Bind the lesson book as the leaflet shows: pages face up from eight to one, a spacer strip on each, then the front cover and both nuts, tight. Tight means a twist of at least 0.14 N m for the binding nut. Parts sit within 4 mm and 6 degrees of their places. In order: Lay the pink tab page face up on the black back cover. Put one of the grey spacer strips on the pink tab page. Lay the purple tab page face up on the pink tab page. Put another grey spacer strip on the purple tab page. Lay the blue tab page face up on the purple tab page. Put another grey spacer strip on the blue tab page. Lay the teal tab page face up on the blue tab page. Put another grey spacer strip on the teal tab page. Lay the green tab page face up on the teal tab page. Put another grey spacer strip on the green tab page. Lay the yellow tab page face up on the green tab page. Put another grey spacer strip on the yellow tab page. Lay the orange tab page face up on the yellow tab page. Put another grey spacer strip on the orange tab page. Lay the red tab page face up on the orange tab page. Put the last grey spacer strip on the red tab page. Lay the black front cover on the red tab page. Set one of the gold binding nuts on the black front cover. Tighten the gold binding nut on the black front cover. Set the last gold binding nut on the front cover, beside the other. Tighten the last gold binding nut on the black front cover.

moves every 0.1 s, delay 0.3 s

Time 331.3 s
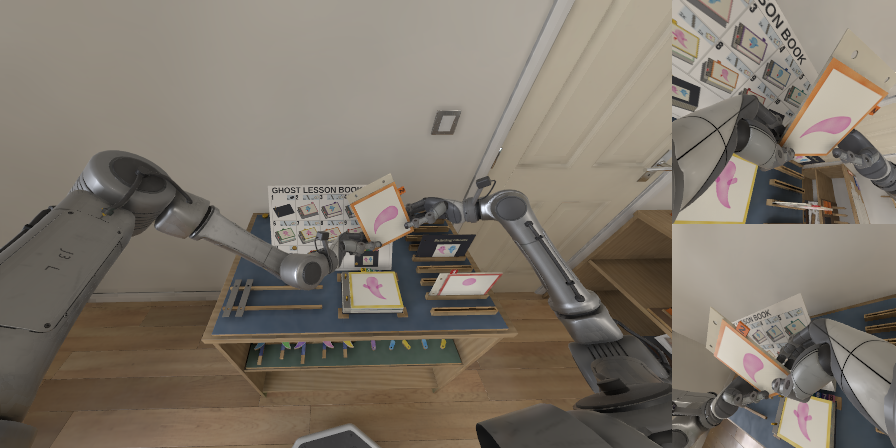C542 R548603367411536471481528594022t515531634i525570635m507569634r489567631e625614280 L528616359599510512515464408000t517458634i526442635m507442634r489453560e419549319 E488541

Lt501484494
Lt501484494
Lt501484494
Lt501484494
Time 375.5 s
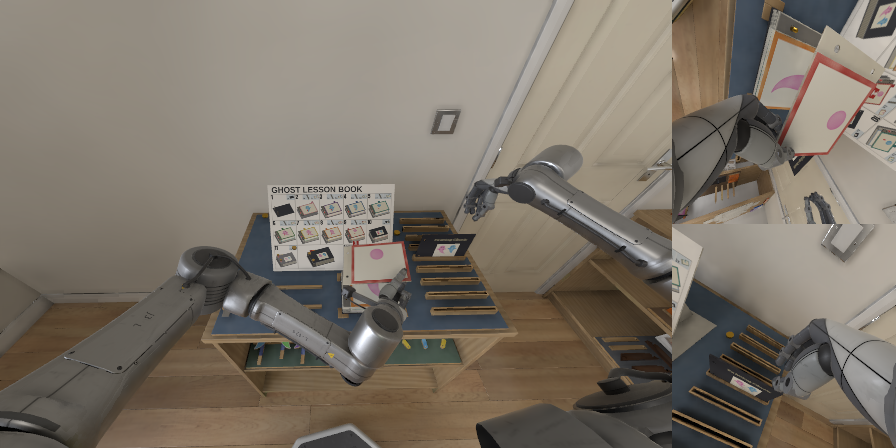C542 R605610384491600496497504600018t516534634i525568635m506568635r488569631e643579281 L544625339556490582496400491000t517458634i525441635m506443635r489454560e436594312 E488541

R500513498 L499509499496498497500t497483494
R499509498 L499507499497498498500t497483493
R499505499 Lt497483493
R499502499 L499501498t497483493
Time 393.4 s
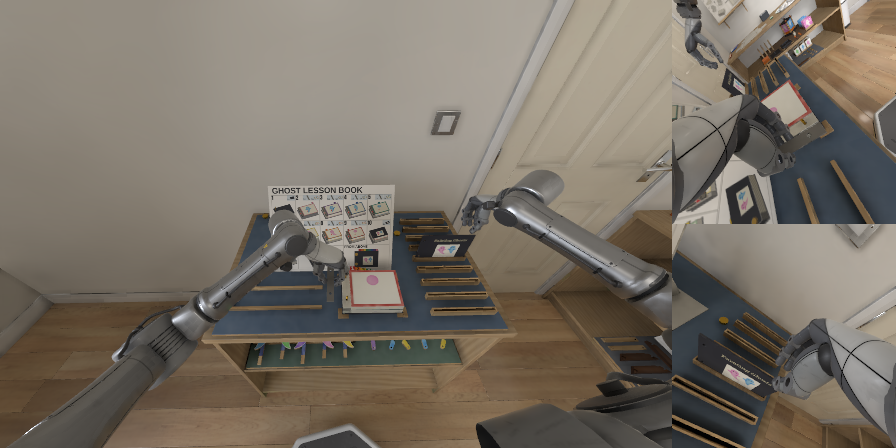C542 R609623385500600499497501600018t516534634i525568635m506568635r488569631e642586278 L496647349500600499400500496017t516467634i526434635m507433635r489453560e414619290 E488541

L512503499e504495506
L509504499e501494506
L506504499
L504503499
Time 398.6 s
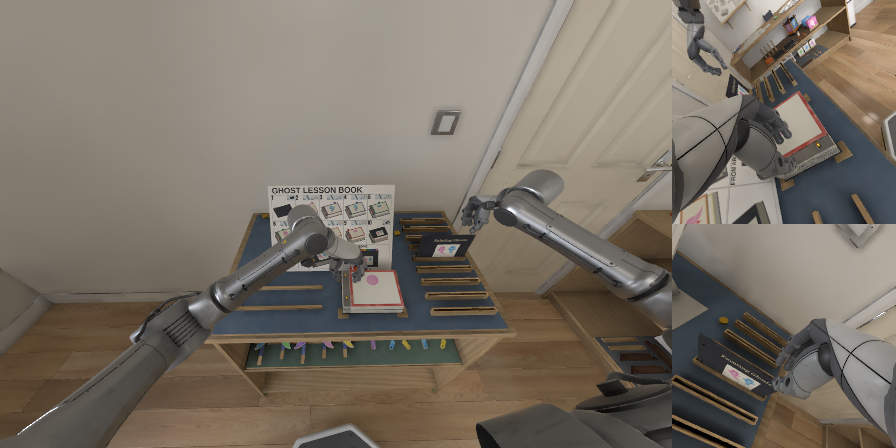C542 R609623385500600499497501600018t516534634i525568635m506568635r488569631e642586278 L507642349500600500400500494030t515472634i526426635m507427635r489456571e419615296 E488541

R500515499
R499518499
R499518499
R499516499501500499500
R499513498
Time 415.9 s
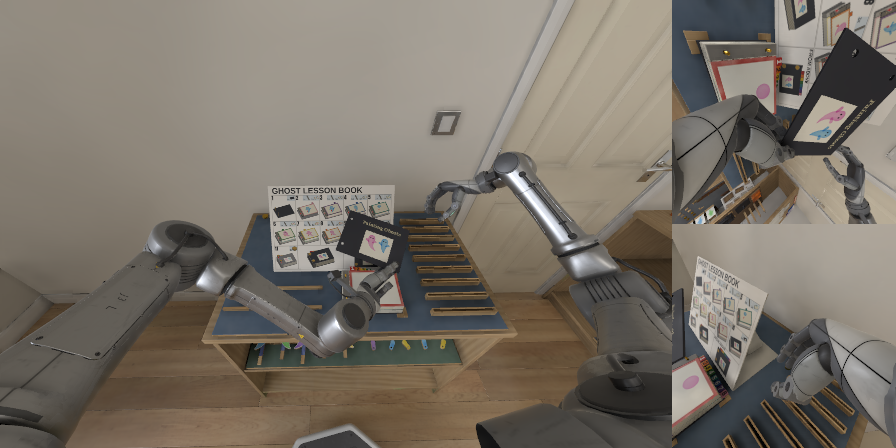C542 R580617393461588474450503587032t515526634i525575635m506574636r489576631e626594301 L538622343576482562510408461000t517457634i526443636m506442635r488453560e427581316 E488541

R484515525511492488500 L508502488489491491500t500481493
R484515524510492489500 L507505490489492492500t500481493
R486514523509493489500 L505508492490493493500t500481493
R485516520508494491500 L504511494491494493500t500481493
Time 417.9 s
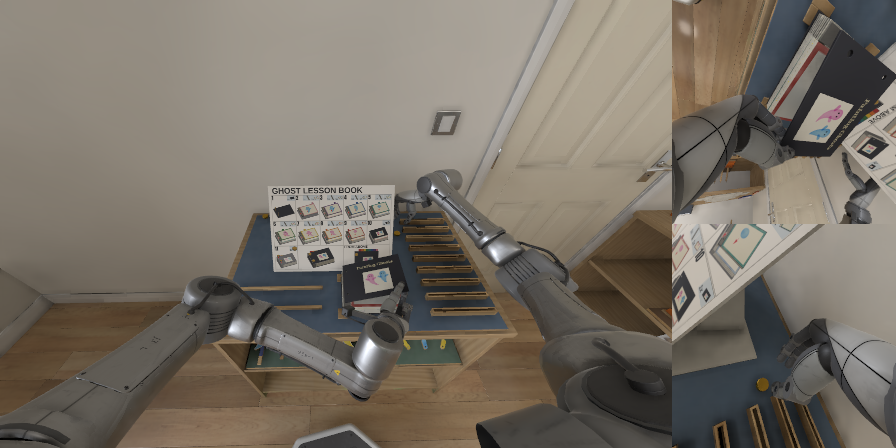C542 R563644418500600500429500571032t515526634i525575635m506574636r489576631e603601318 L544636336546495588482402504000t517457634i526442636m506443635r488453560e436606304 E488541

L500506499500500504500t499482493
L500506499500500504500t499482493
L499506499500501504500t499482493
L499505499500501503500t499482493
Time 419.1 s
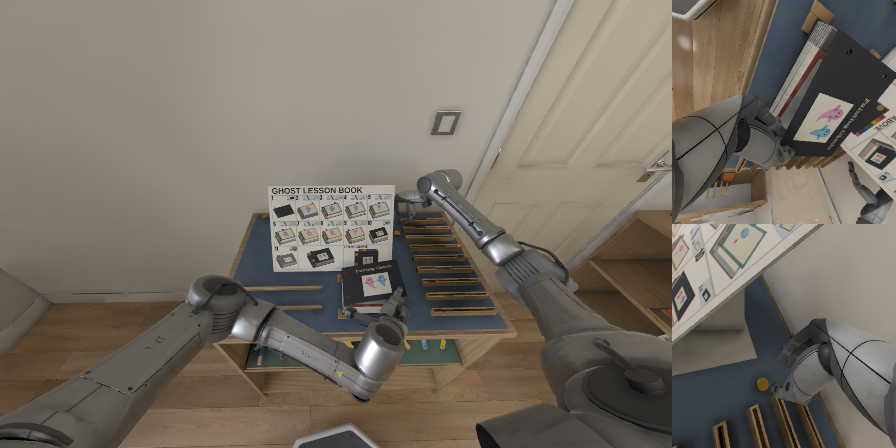C542 R563644418500600500429500571032t515526634i525575635m506574636r489576631e603601318 L544642336548499588490401504000t517457634i526442636m507443635r488453560e438606305 E488541

Lt498482493
Lt498482493
L499499499500501500500t498482493
L499500499t498482493
Lt498482493
L499501499t498482493
L500502499t498482493
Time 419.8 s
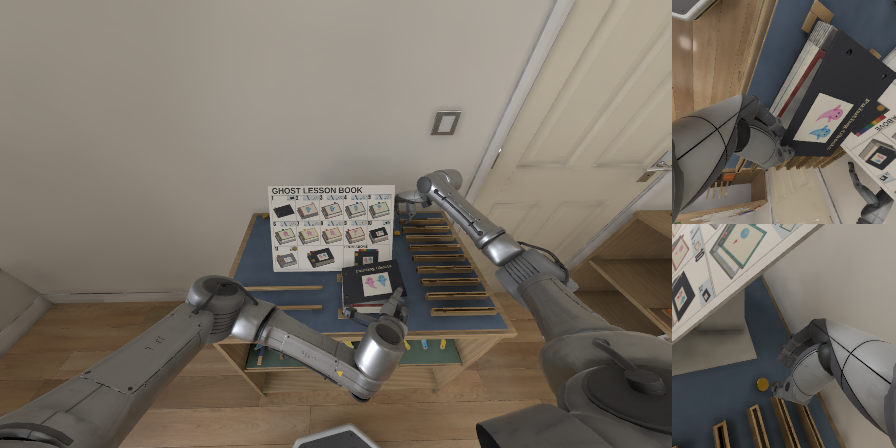C542 R563644418500600500429500571032t515526634i525575635m506574636r489576631e603601318 L544643337548499588490401505000t517457634i526442636m507443635r488453560e438606305 E488541

L500502499t498482493
L499501498t498482493m500504498
L499501498t498482493
Lt497482493
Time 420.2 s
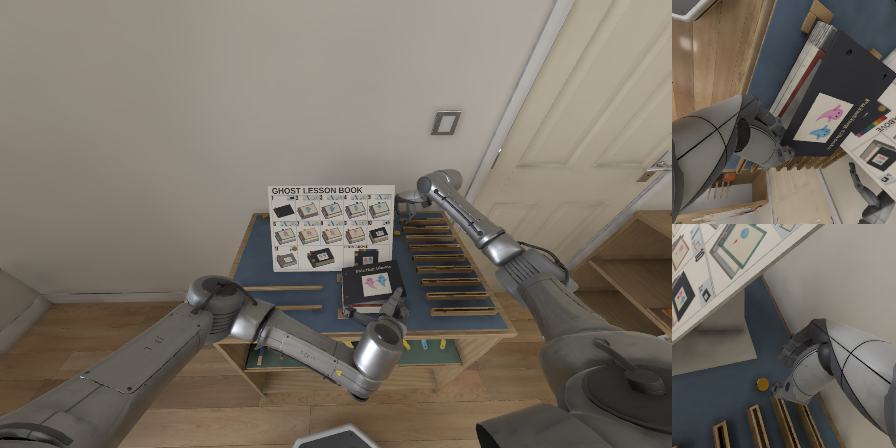C542 R563644418500600500429500571032t515526634i525575635m506574636r489576631e603601318 L544643337548499588490401505000t517457634i526442636m507443635r488453560e438606304 E488541

L499500499500500499500t497482493
Lt497482493
Lt497482493
L499499499500500499500t497482493i497514494
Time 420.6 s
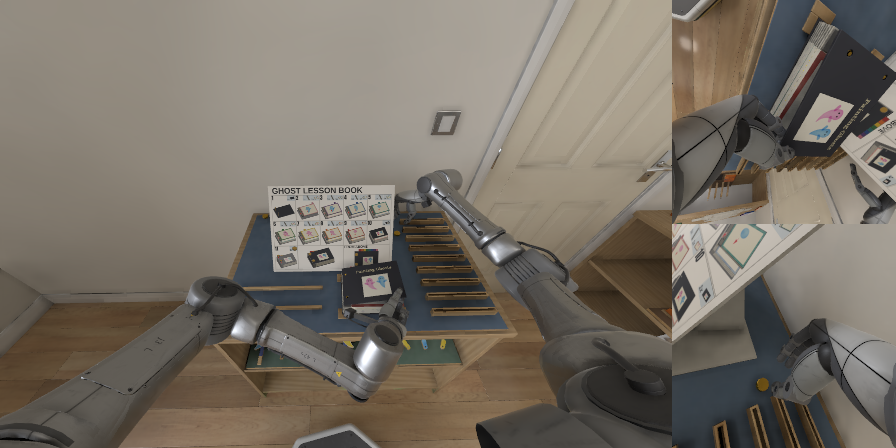C542 R563644418500600500429500571032t515526634i525575635m506574636r489576631e603601318 L544644337548499588490401505000t517457634i526442636m507443635r488453560e438607304 E488541

Lt497482493
L499499499501500499500t497482493
L499499499501500499500t497482494
Lt497482494
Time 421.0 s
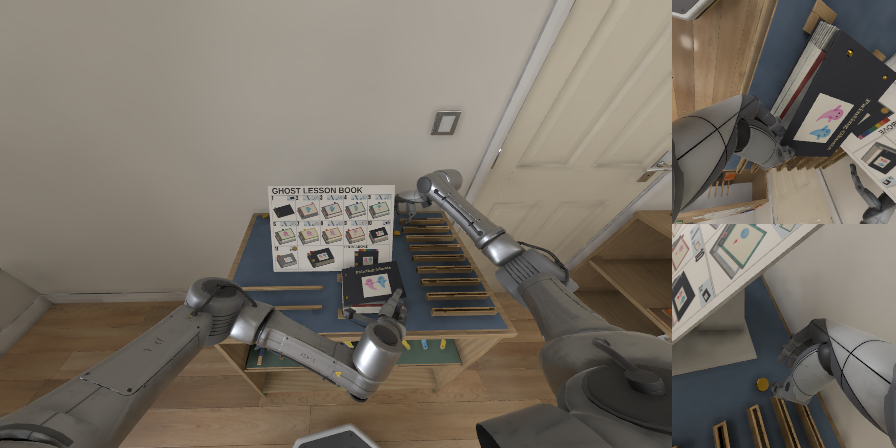C542 R563644418500600500429500571032t515526634i525575635m506574636r489576631e603601318 L544644337548499588489401505000t517457634i526442636m507443635r488453560e437607304 E488541

Lt497482493
L499499499t497482493
Lt497482493
Lt497482493
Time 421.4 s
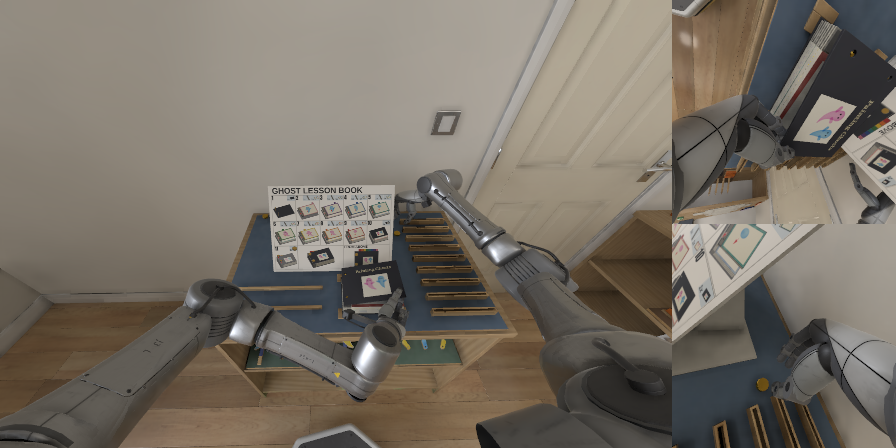C542 R563644418500600500429500571032t515526634i525575635m506574636r489576631e603601318 L544644337548498588487401504000t517458634i526443636m507442635r488453560e437608304 E488541

Lt497482493
Lt497482493
L500499499t497482493
Lt497482493
Lt497482493
L500499498t497482493
Lt497482493
Lt497482493
Lt497482493
Lt497482493
Lt497482493
L500498499500501500500t497482493
Lt497482493
Lt497482493
Lt497482493
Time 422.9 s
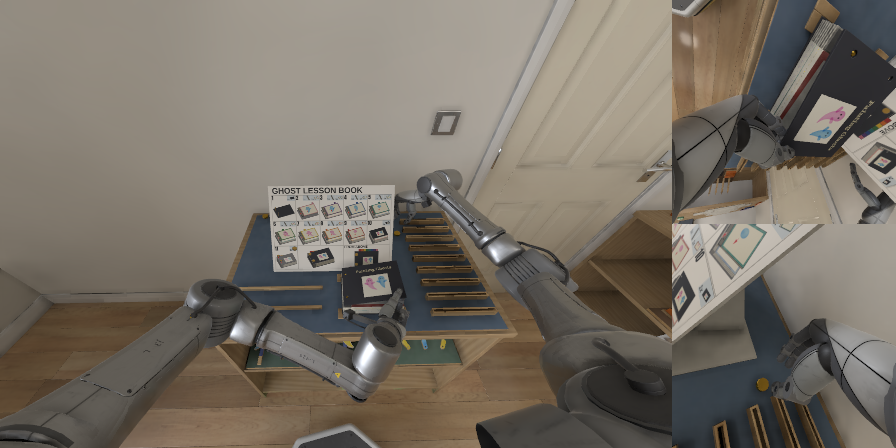C542 R563644418500600500429500571032t515526634i525575635m506574636r489576631e603601318 L545644337548498588487401505000t517457634i526443636m507442635r488453560e437608303 E488541

L500499498500500499500t497482493
Lt497483493
L499499499t497483493
Lt497483493
L499499499501500499500t497482494
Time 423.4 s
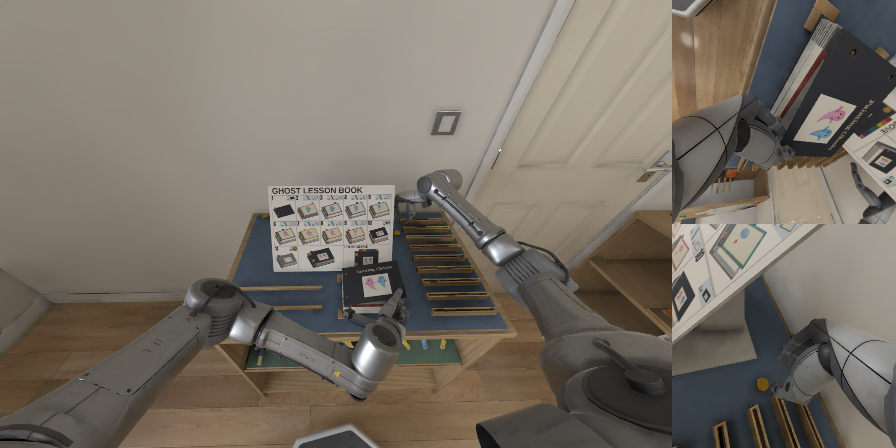C542 R563644418500600500429500571032t515526634i525575635m506574636r489576631e603601318 L545644336549498587487401505000t517457634i526443636m507442635r488453560e437607304 E488541

Lt497482494
Lt497482494
Lt497482493
Lt497482493
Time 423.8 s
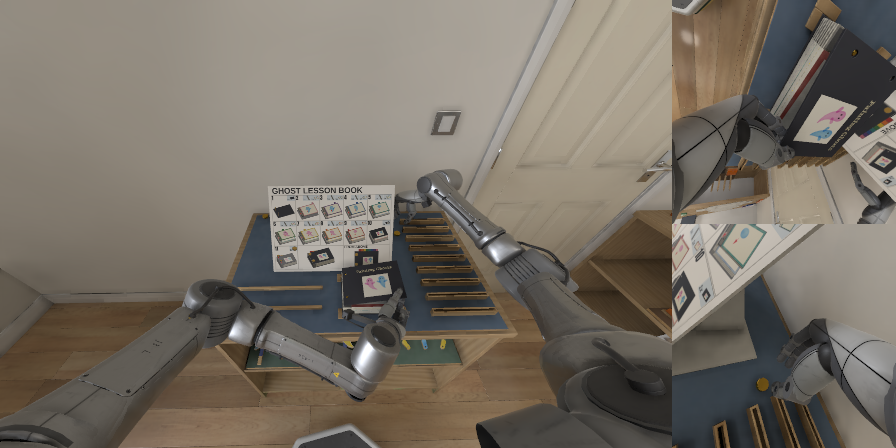C542 R563644418500600500429500571032t515526634i525575635m506574636r489576631e603601318 L545644336549497587486401505000t517458634i526443636m507442635r488453560e437608303 E488541

Lt497482493
Lt497482493
Lt497482493
L499499499t497482493
Lt497482493
Lt497482493
Lt497482493
L498499499t497482493
Lt497482493
Lt497482493
Lt497482493
Lt497482493
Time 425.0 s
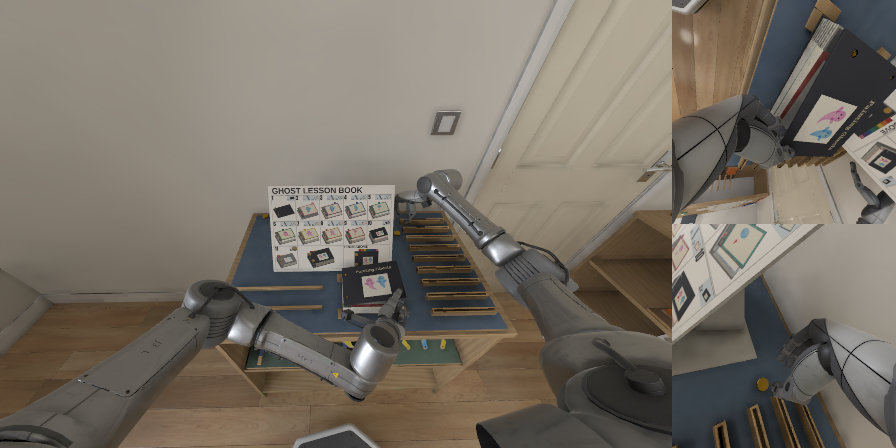C542 R563644418500600500429500571032t515526634i525575635m506574636r489576631e603601318 L544644337549497587485401504000t517457634i526443636m507442635r488453560e436608303 E488541

Lt497482493
Lt497482493
Lt497482493
Lt497482493
L500499500t497482493
Lt497482493
Lt497482493
Lt497482493
Lt497482493
Lt497482493
Lt497482493
Lt497482493
Lt497482493
Lt497482493
L499499498t497482493
Lt497482493
Lt497482493
Lt497483493
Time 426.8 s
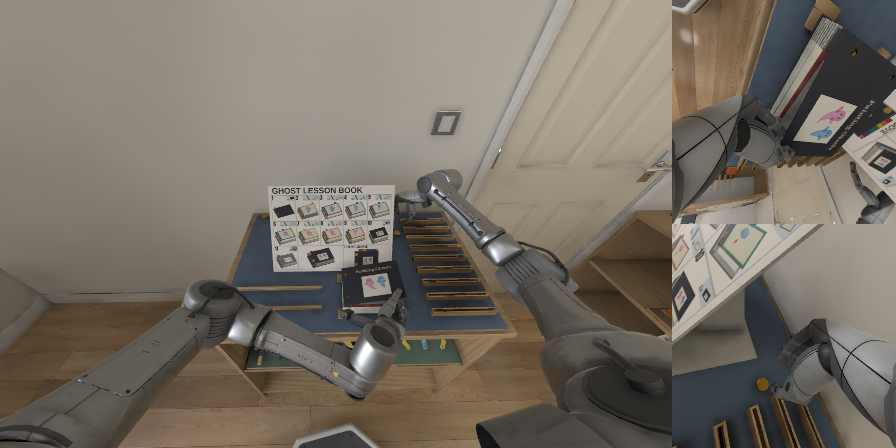C542 R563644418500600500429500571032t515526634i525575635m506574636r489576631e603601318 L544644337549497587485401504000t517457634i526443636m507442635r488453560e436608303 E488541

L499499498500501500500t497483493
Lt497482493
Lt497482494
Lt497482494
Lt497482493
Lt497482493
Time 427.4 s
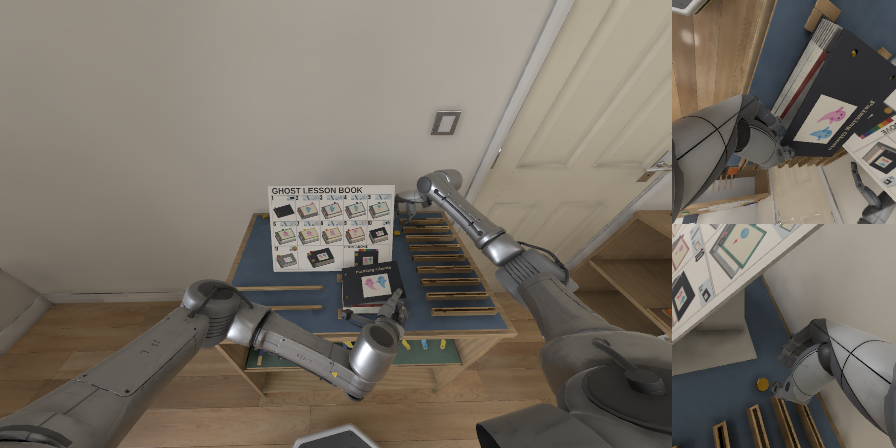C542 R563644418500600500429500571032t515526634i525575635m506574636r489576631e603601318 L544644336550497587485401505000t517458634i526443636m507442635r488453560e436608303 E488541

Lt497482493
Lt497482493
L500499499t497482493
Lt497483493
L500499499t497483493
Lt497482493
L500499499500499499500t497482494
Lt497482494
L499500499t497482494
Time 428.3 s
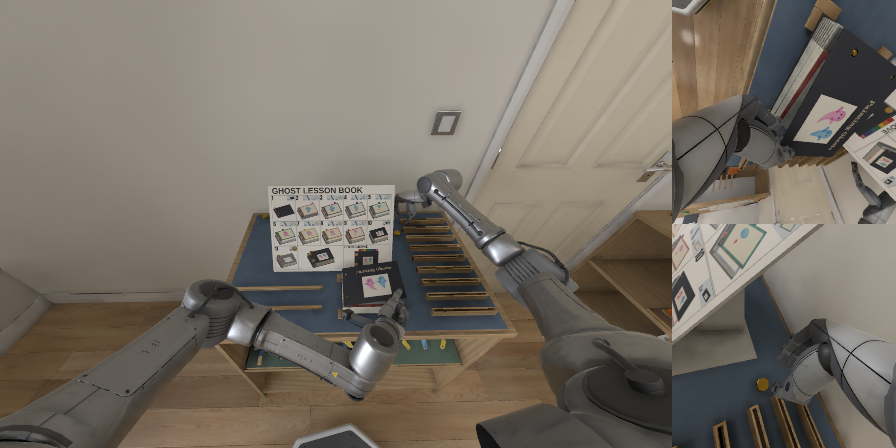C542 R563644418500600500429500571032t515526634i525575635m506574636r489576631e603601318 L545644336550497587485401505000t517458634i526443636m507442635r488453560e436608303 E488541

Lt497482493
L499500499500500499500t497482493
Lt497482493
Lt497483493
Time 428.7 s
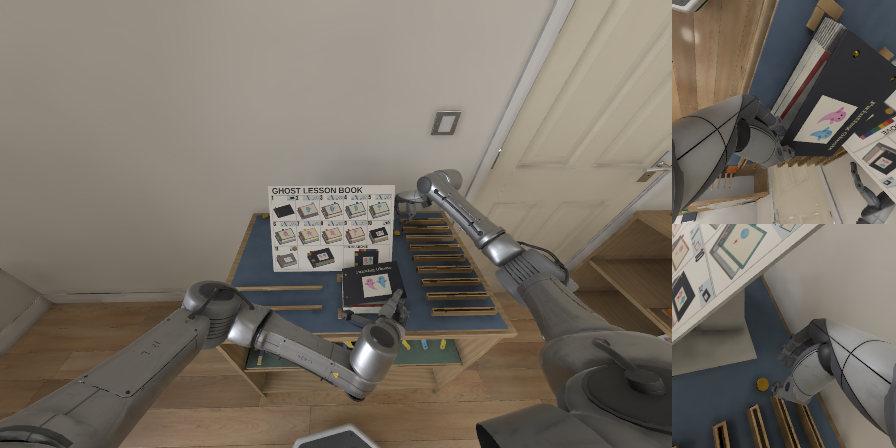C542 R563644418500600500429500571032t515526634i525575635m506574636r489576631e603601318 L545645336549496587484401505000t517458635i526443636m507442635r488453560e436608303 E488541

L499499499501500499500t497483493
Lt497482493
Lt497482493
Lt497482494
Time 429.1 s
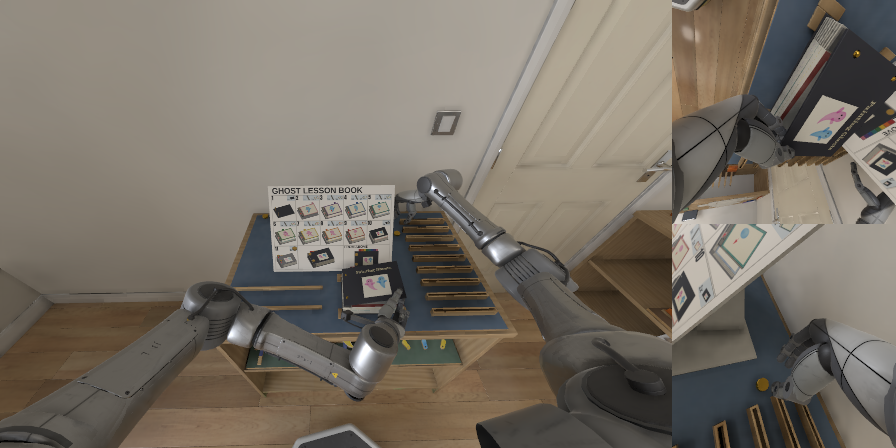C542 R563644418500600500429500571032t515526634i525575635m506574636r489576631e603601318 L545645336549496587483402505000t517458634i526443636m507442635r488453560e436609303 E488541

L499499499500500499500t497482494
Lt497482493
L499500498500500499500t497482493
Lt497482493
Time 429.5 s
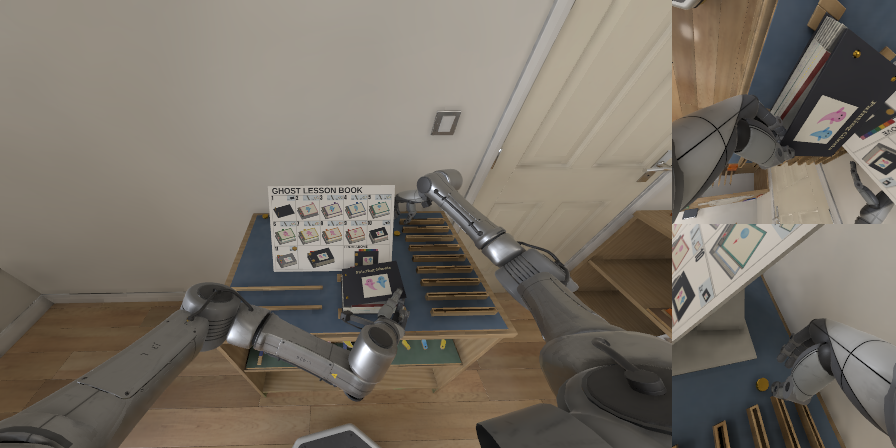C542 R563644418500600500429500571032t515526634i525575635m506574636r489576631e603601318 L545645337549495587482402504000t517458635i526443636m507442635r488453560e435609302 E488541

Lt497482493
L499499499500500499500t497482493
Lt497482493
Lt497482493
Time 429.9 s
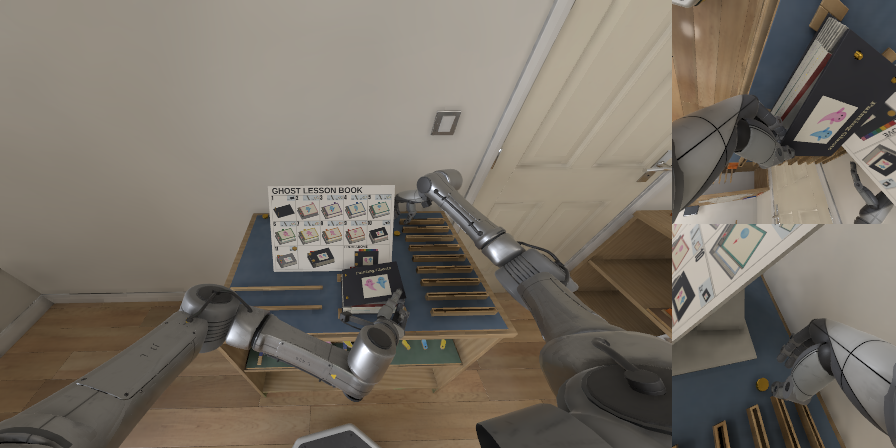C542 R563644418500600500429500571032t515526634i525575635m506574636r489576631e603601318 L544645336549495587481402505000t517458635i526443636m507442635r488453560e435610302 E488541

Lt497483493
Lt497483493
Lt497482493
Lt498491497i498506498m500502499
Lt500500501i500499500m500500501
Lt500501500m500499500
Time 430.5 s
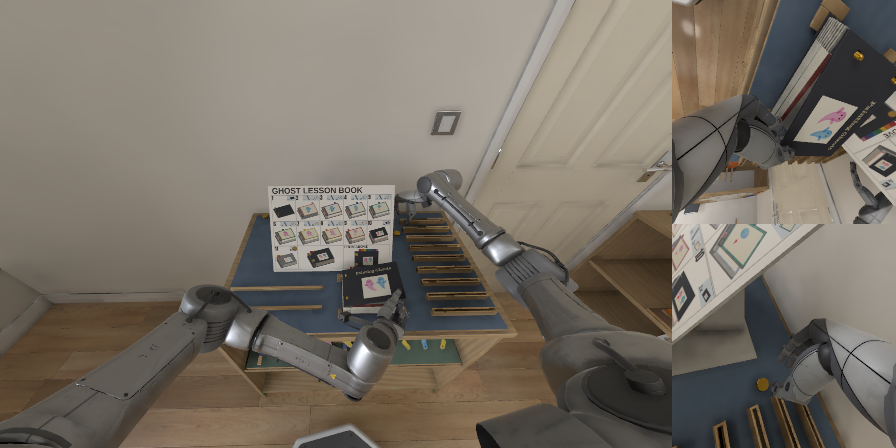C542 R563644418500600500429500571032t515526634i525575635m506574636r489576631e603601318 L544645336549495587480402505000t517458634i526443636m507442635r488453560e435610302 E488541

hold
Lt500500499i500500499m500499499
Lt500501500i500499500m500499500
Lt499505500i500495500m500495500
Li500493499r500502505
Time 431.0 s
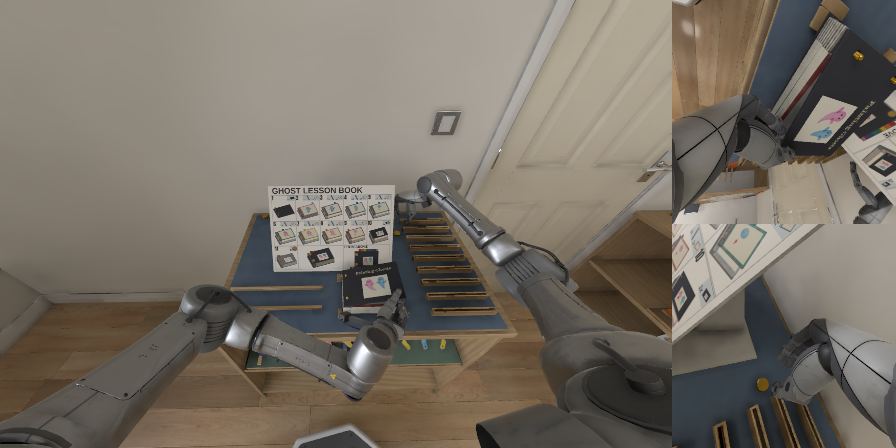C542 R563644418500600500429500571032t515526634i525575635m506574636r489576631e603601318 L544645336549495587480402505002t517459635i526441636m507441636r488453560e435610302 E488541

Lt500502500i499496499r500501505
Li499499500r501501506
Lr501501505
Li500501500r500501505
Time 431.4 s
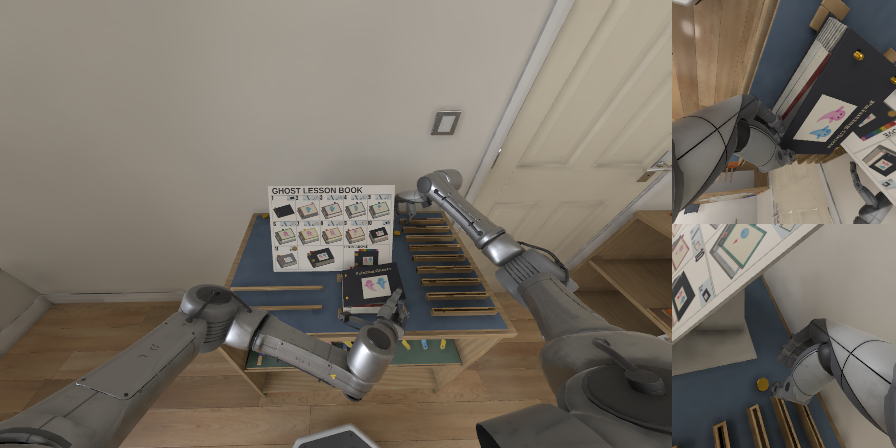C542 R563644418500600500429500571032t515526634i525575635m506574636r489576631e603601318 L544645336549494587480402505011t516463635i526436636m507436635r488454561e435610302 E488541

Lr500502504
Lm499501500r500501502
hold
L501498499
